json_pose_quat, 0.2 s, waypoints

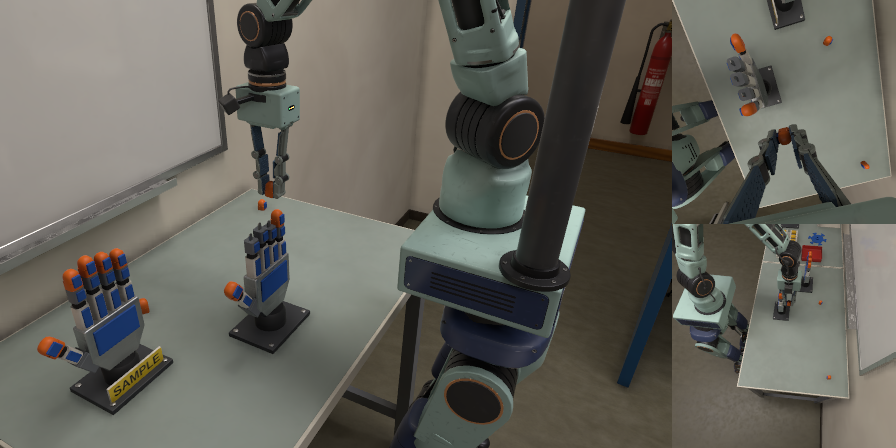R 403 57 249, 1 1 -100, 100 1 1, 21. Base. Camera -124 759 644, 42 -77 -48, -87 -49 1
{"arm": {"position": [0.403, 0.057, 0.249], "rotation": [0.001, 0.703, 0.711, 0.007], "gripper": 0.021}, "base": [0.000, 0.000, 0.000]}

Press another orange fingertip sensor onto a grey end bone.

{"arm": {"position": [0.371, 0.096, 0.271], "rotation": [-0.002, 0.702, 0.712, 0.003], "gripper": 0.000}}
